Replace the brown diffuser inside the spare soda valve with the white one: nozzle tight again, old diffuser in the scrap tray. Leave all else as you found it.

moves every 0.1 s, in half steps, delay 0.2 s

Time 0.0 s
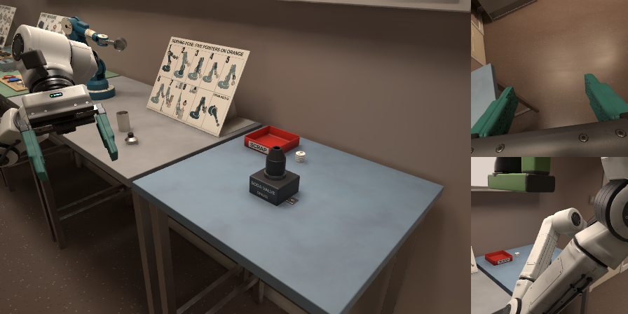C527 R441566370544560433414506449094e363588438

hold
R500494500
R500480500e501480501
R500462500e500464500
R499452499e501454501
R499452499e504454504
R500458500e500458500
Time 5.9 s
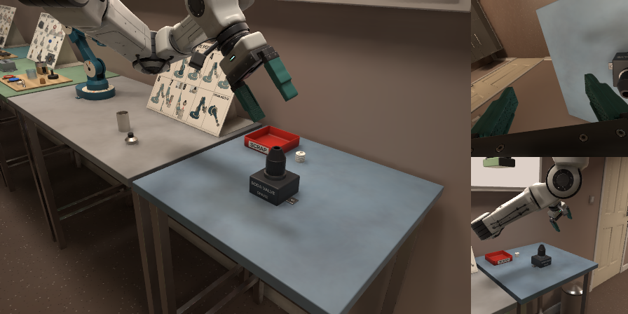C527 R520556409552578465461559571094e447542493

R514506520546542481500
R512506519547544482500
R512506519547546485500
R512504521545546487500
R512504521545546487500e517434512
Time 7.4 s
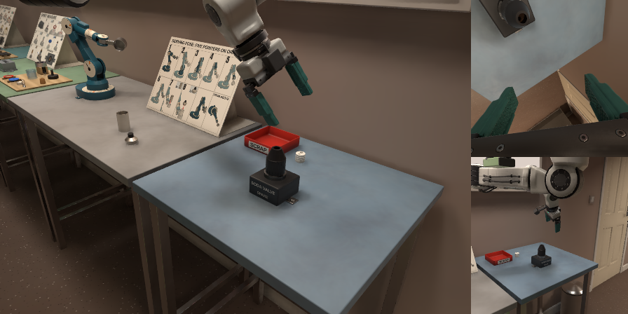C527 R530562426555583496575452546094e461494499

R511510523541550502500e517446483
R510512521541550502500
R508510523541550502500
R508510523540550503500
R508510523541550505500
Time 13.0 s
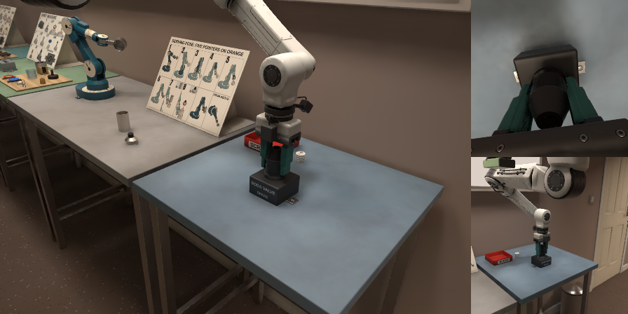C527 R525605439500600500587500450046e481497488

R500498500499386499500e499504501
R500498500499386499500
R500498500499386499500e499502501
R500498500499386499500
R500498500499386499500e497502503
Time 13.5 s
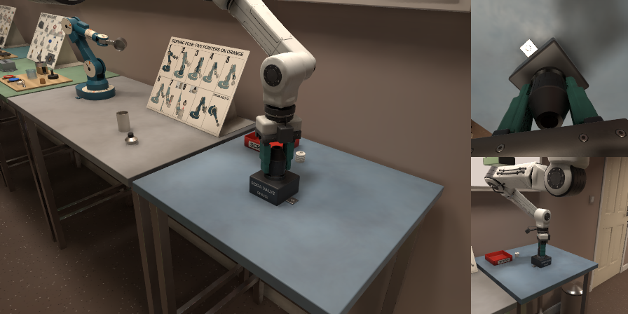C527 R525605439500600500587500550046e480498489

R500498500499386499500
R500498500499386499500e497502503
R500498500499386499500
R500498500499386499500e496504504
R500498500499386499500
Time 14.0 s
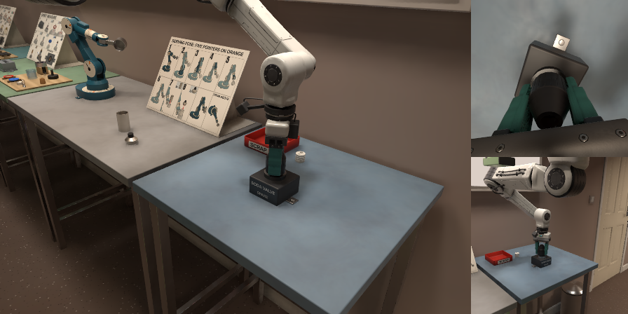C527 R525605440500600500501500600046e479499489

R500498500499386499500e496502504
R500498500499384499500
R500498500500386500500e494502506
R500498500500386500500
R500498500501386499500e496504504
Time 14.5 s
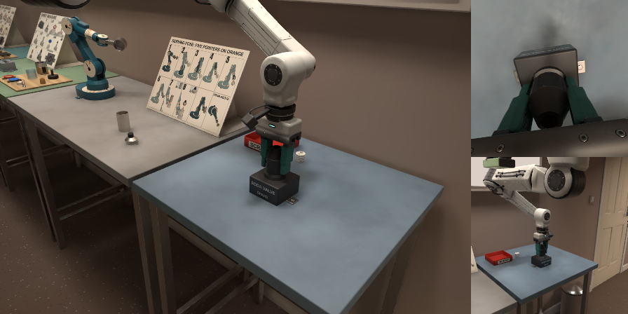C527 R525605440500600500413500550046e478500490

R500498500501386499500
R500498500500392500500e494506503
R500498500500426500500
R500498500501464499500
R500498500501484499500
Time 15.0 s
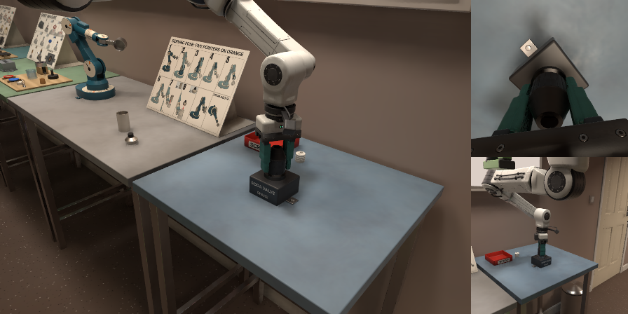C527 R525605440500600500411500455046e477502491

R500498500501488499500
R500498500501488499500
R500498500501488499500
R500498500501488499500
R500498500500488500500
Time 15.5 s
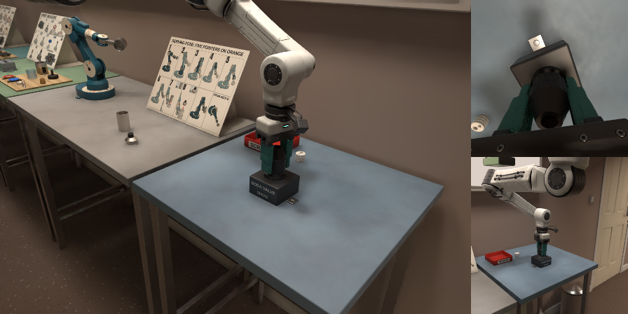C527 R525605440500600500419500442046e477503491

R500498497500488500500
R496504487e480554508
R497504483500494500500e440634516
R500500494499488499500e418676504
R500498500499482499500e432642490
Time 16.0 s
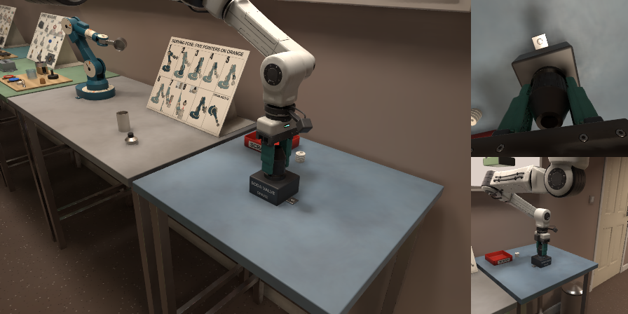C527 R525605440500600500425500434046e471515493

R500498500499484499500e463578488
R501498499499486499500e480540491
R501498499499488499500e483540488
R503498497499488499500e478556483
R501498499499488499500e474564476
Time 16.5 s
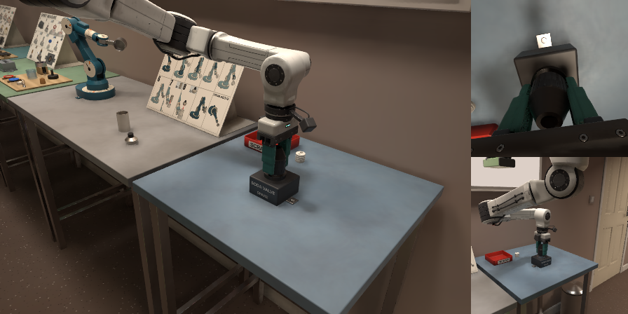C527 R525604440500600501434500425046e461537490

R501498499499480499500e467590457
R501498499499468499500e460620427
R501498499499460499500e462626406
R501498499499462499514e472602405
R500498500499476499510
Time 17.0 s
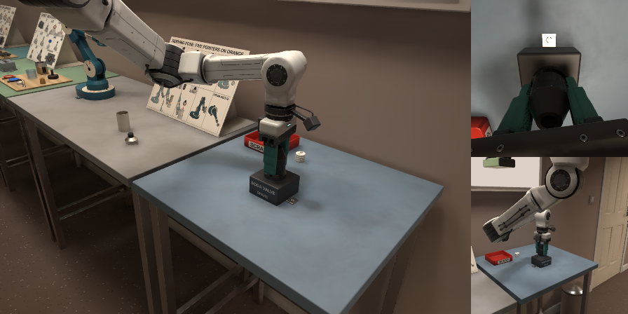C527 R525604439500600501450500413046e453562476

R500498500499490499500
hold
hold
hold
hold
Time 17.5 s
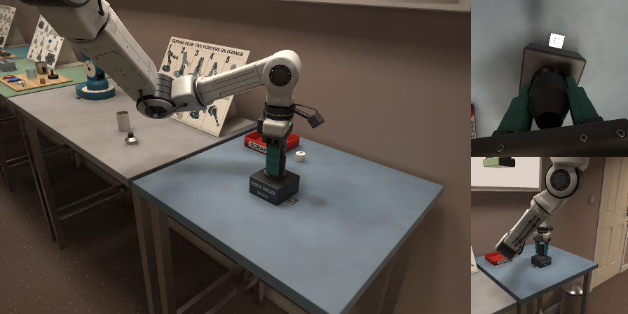C527 R525604440500600500464500407055e451569469

hold
R500500500500530500500
R500500500500564500500
R500500500500590500500
R501498499500604500500e512448553
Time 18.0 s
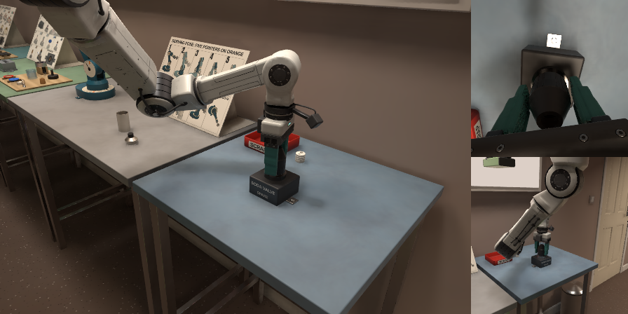C527 R525604440500600500444500417056e451567471

R500498500500612500500e519430563
R499498501500614500500
R499500499500614500500e514448537
R500500500500614500500
R500498500500612500500e517450529
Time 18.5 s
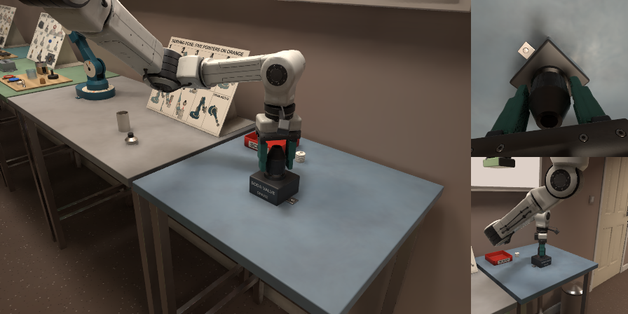C527 R525604439500600500400500503056e455553483

R500498500500612500500
R500498500500614500500
R500500500500614500500
R500500500500614500500
R499498499501614501500
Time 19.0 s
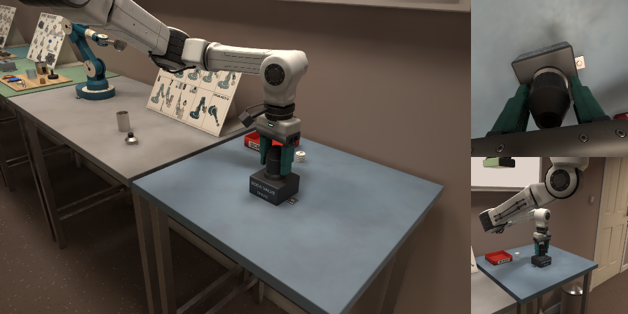C527 R525604440501600500453500588056e459541489

R500498500501614501500
R500500500500614500500
R500500500500614500500e517460509
R500498500500614500500
R500498500500614500500
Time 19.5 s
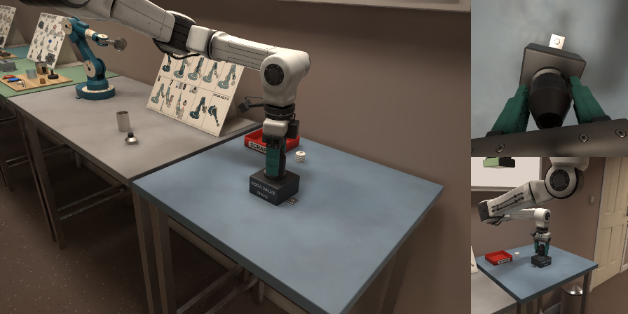C527 R525604440500600500553500585056e463532492

R500500500500614500500e514466506
R500500500500614500500
R499498499500612500500
R499498499500612500500e513470502
R500500500500614500500
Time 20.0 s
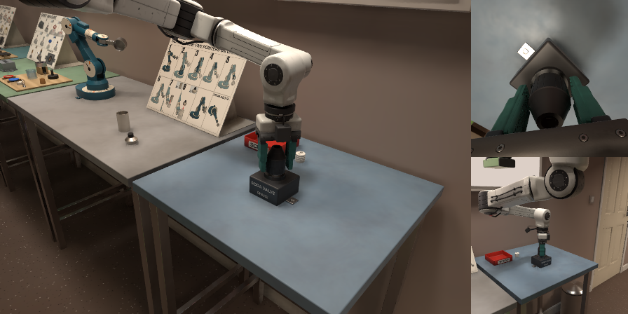C527 R525604440500600500600500497056e466523494

R501500501500614500500e514470500
R500498500500614500500
R499498499501614499500
R499500499500614500500e511478497
R500500500500614500500
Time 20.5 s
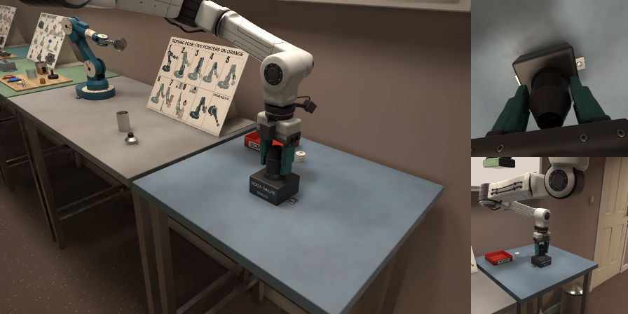C527 R525604440500600500548500412056e470516494

R500498500500612500500e516468496
R500498497500598500500e516468496
R500498500500578500460
R499500501500544500460e504490499
R500500500500516500460
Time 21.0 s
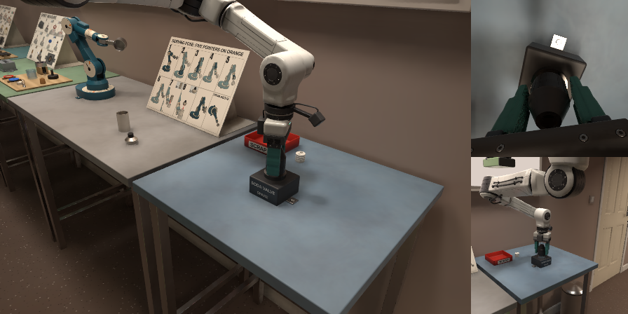C527 R525604439500600500459500409056e473509493

R501500499500502500460
R500500500500500500490
R500500500500500500490
R500500500500500500490
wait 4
R500498500500470500500
R500498500500436500500e496508501
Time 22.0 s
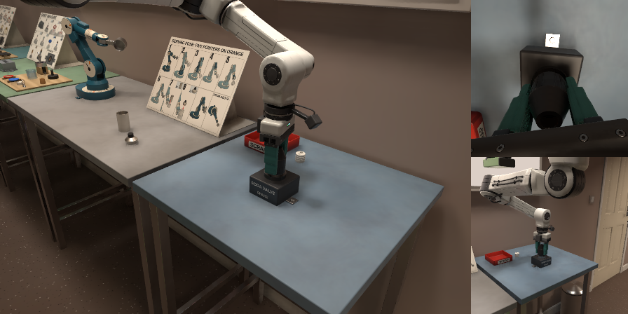C527 R525604440500600500452500412046e473509493

R500498500500410500500
R500498500500394500500e491516503
R500498500500388500500
R500498500499386499500e491514503
R500498500499386499500
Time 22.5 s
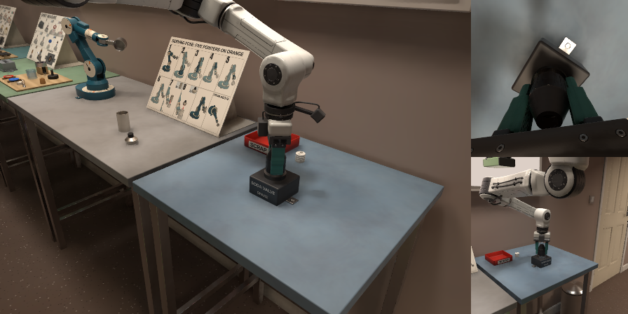C527 R525604439500600500521500402046e472513493

R500498500499386499500
R500498500499386499500e486524503
R500498500499386499500
R500498500499386499500
R500498500499386499500e489524500
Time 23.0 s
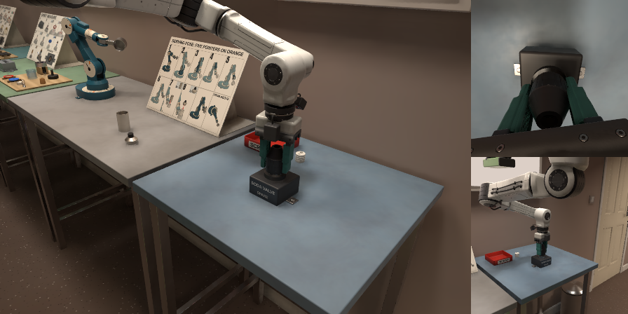C527 R525604439500600500595500469046e469518493

R500498500499386499500
R500498500499386499500
R499498501499386499500e482534498
R499498501499386499500
R499498501500386500500e483532497
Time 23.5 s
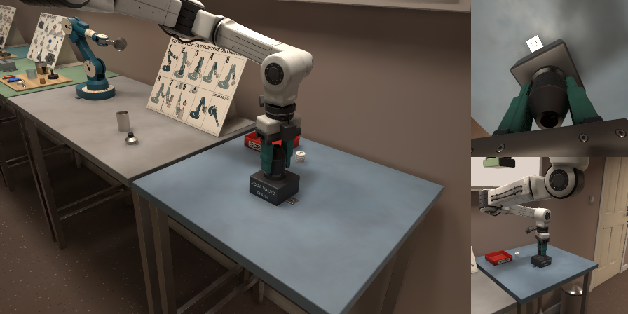C527 R525604439500600500575500567046e465526493

R500498500500386500500
R500498500500386500500e485534493
R499498501500386500500
R499498501500386500500e485536490
R499498501500386500500
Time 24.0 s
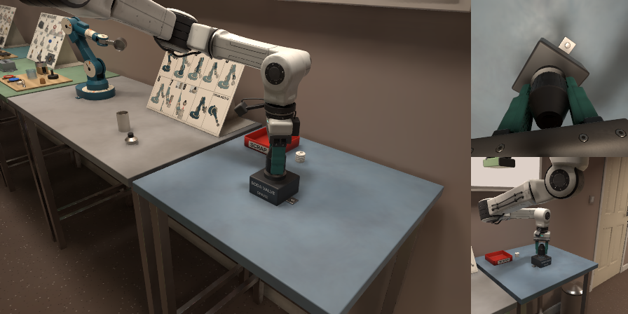C527 R525604439500600500480500598046e461536491

R499498499500386500500e485540487
R499498499500386500500
R499498499500386500500e485542481
R500498500500386500500
R500498500500386500500e485544476
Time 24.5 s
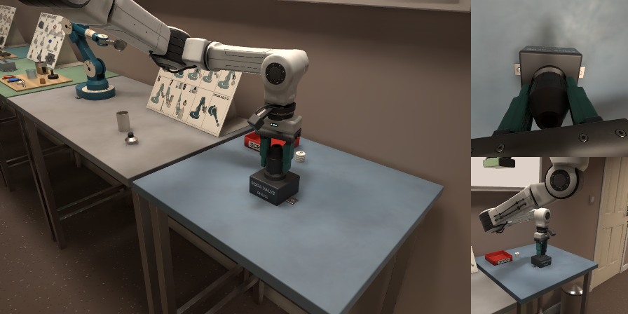C527 R525604440500600500405500531046e457547487

R500498500500386500500
R500498500500386500500e485544470
R500498500499390499500
R500498500499410499500
R501498499499430499500e488556450
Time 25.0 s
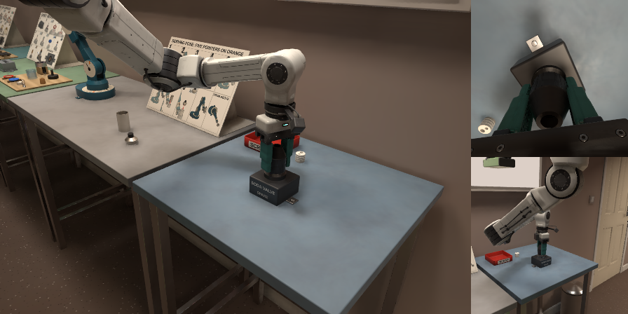C527 R525604440500600500425500434046e453559479

R501496499500452500500e487566435
R500496500500476500500
R500494500
hold
hold
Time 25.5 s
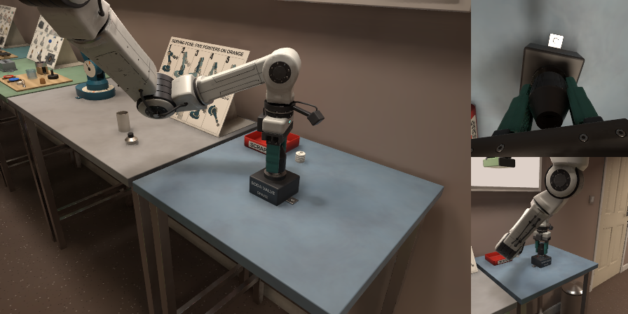C527 R525603440500600499464500407046e451569469

hold
hold
R499476499500520500500
R499450499500542500500
R501434496500560500500
R504436487500570500500e539428554
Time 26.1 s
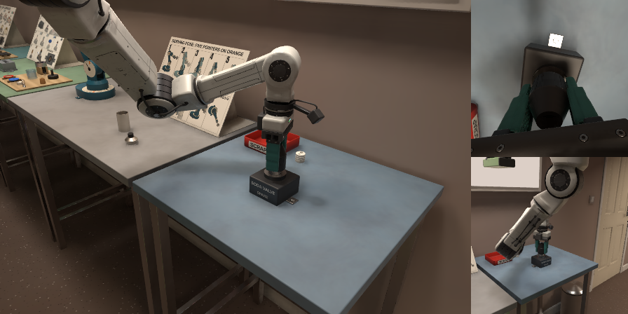C527 R525599440500600500454500411046e453566471

R509454475501578501500e547400569
R512478461500580500500e554388562
R515494449499580501500e555410533
R518500447499580501500e552442505
R518504444500582500500e550466488
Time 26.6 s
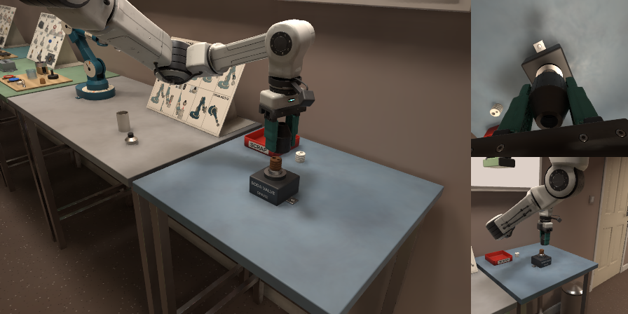C527 R527588433500600501409501459046e466543485

R518506444500582500500e548476481
R518504444500582500500e548478478
R519504445499582499500e547480474
R516510451499582499500e541482477
R513516456500582500500e536484477
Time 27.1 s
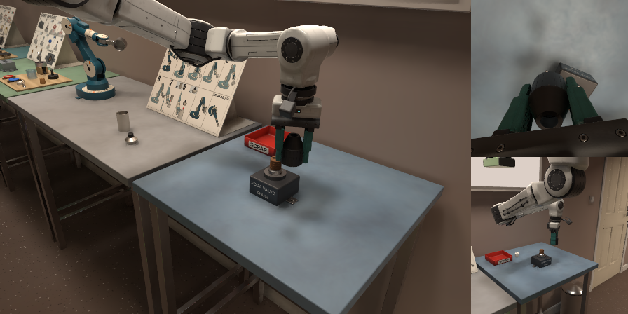C527 R532589418500600500406500533046e479536480

R512526463500582500500e529492478
R510532470500582500500e523494481
R506544480500582500500e512510483
R504552487500580500500
R502560493500580500500
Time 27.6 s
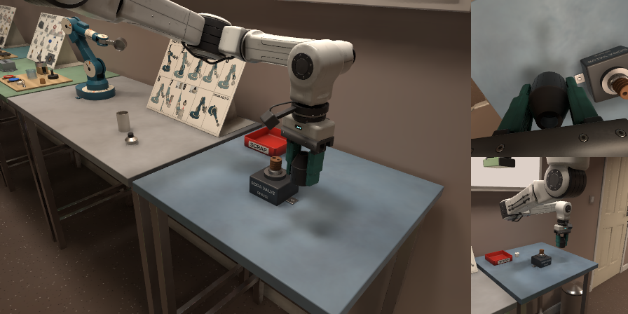C527 R536596409500600500454500589046e486534474

R501560499500576500500
R500548500500560500500
R500534500499542499500e503500497
R499518499499524499500
R499504501
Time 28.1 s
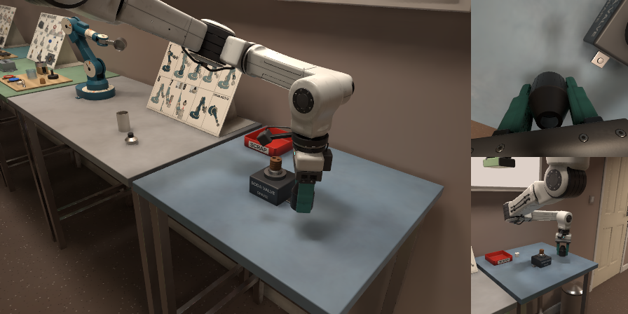C527 R536610407500600500516500599046e487537472

hold
hold
hold
hold
R503522500503500500500
R503542500
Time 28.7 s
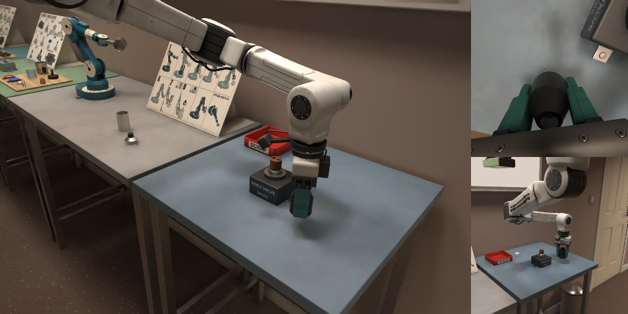C527 R536611407500600499523500597046e487537472

R501544499
R500532500500500500516
R499518499
hold
hold
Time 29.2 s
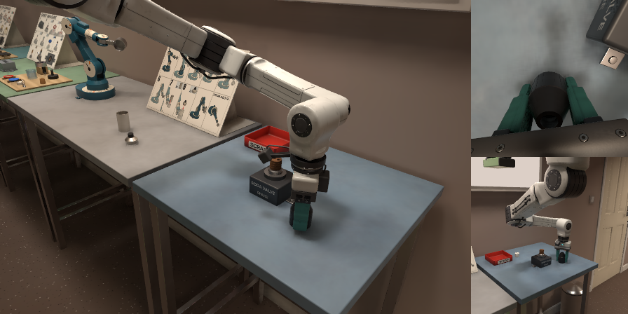C527 R536620407500600501523500597046e486541470

hold
hold
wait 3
R500480500501516499500
R501460501501536496500
R501438501501558496500e515446519
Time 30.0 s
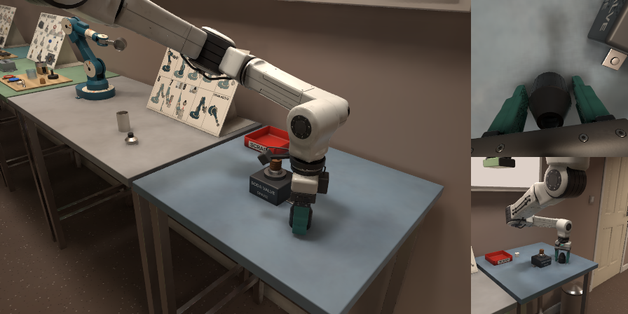C527 R536620407500600501524499597062e486540470

R500424500503572494500e517432523
R500416500504580493500
R497420506507582493500
R496434515510582490500
R490448524511582489503e491436531
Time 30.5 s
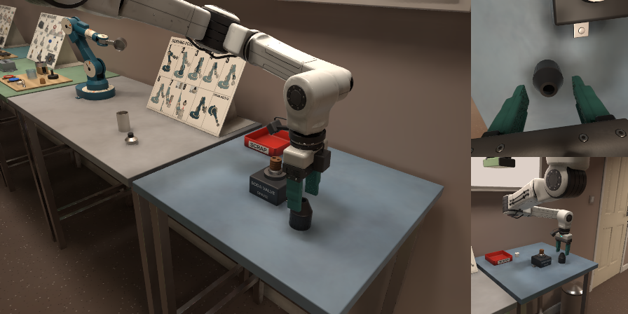C527 R537602408506600502575494566062e490524476

R484464535516582488500e483440534
R480476542519580485497e474442536
R477486548521578485500e470446535
R474492551524578485496e465446536
R472494552529578483500e466442533
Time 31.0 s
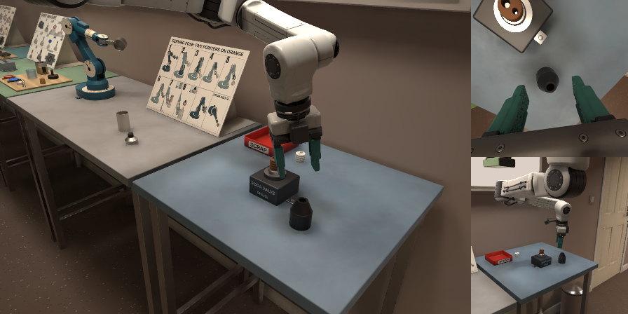C527 R533591416521598506598479496062e484508485

R472494552531576484492e471438525
R474494553534574486500
R474496553538574488500
R478502552541572488500
R487512549541566488500
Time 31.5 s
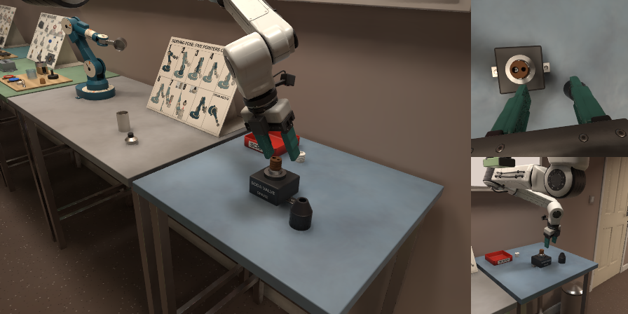C527 R526590430541591511566479428056e476492491

R502530537531548492500
R518546521518528496503
R524548510509512497500
R521538505504506499500
R511520503
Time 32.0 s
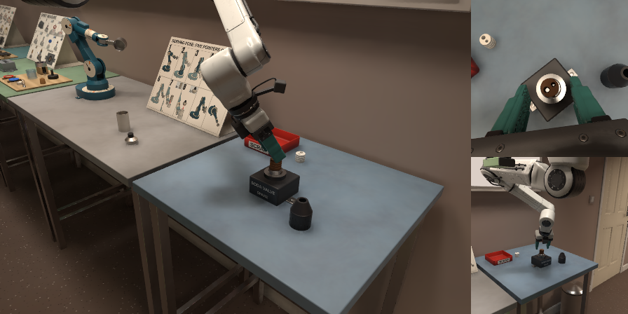C527 R526597440553584514527499404056e477492490

R504508501501500501496
hold
R500498500500500500500
hold
hold
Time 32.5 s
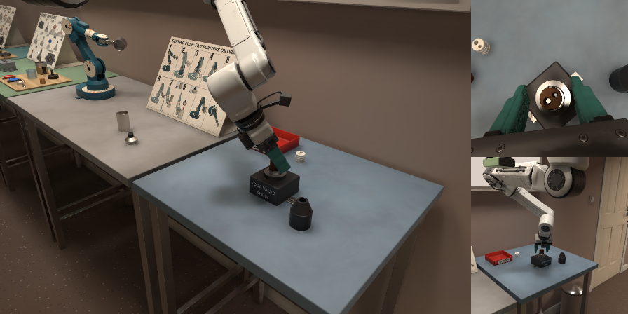C527 R528601441553584514525501403055e479494489

R499500499
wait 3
R501500499500500500487
R501500499500500500460
R501500499500500500460
R500500500500500500460
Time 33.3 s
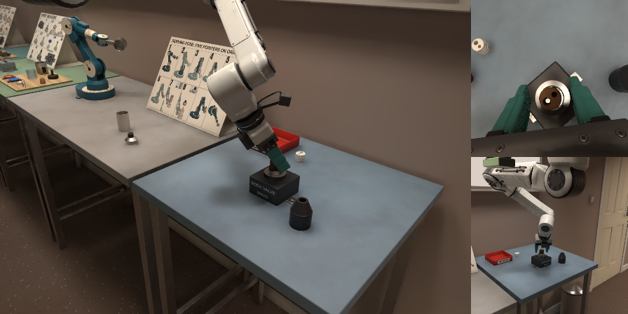C527 R528601440553584514525500403055e479494489

hold
R500500500500500500460
R500500500500500500461
hold
hold
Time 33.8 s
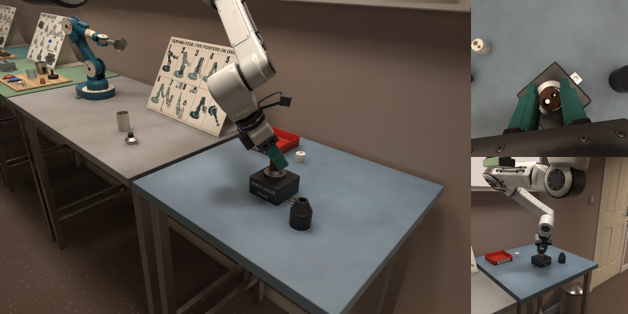C527 R528601440553584514525500403027e479494489

R500496500
R500484500
R500470503
R500454508500498500500
R502448525499494501500
R503464564499488501500
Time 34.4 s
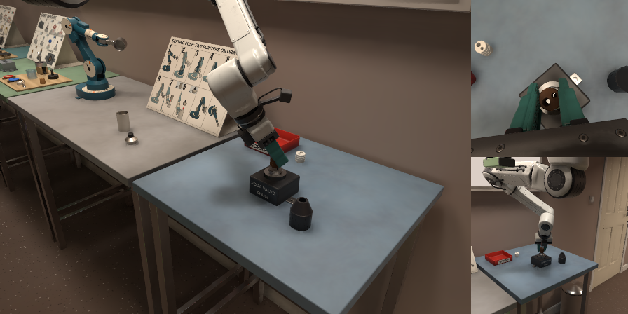C527 R528597441553584514525500403027e478489490

R507488605499480501500
R509502625499476501500
R509506630499476501500e434498533
R509506630501476501500e439506532
R506506630500474500500e442518529
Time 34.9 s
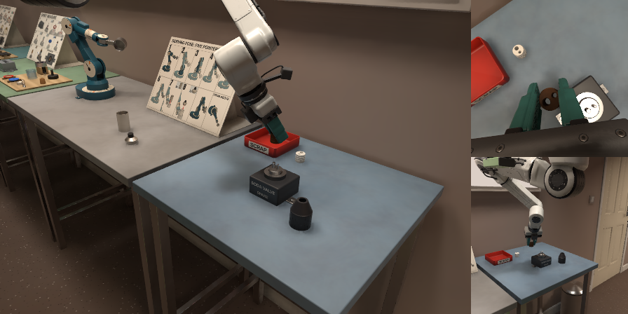C527 R530592464549584521540500408027e464480496

R509510627501474499500e453520523
R507518625501476499500e470522515
R507536608501480499500e486538511
R506554586501482499500e479568515
R503556558501486499500e481574512
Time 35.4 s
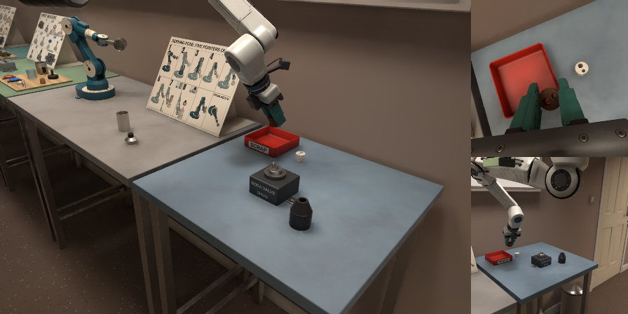C527 R532595497543584532559500419027e454486501

R501546533501492499500e494556506
R501526513e501528501
Re504506499
hold
hold
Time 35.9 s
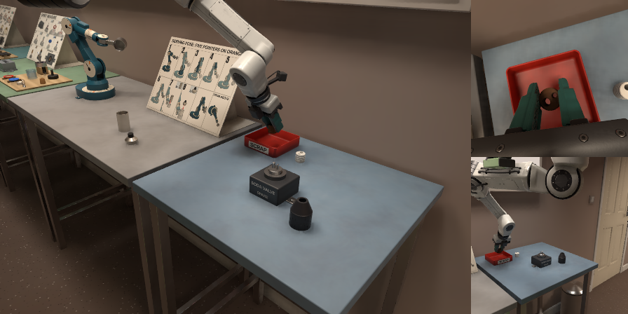C527 R533607509541584536566500425027e452498503

R499516499
R499534499
R500544500
R500542500
R499534499
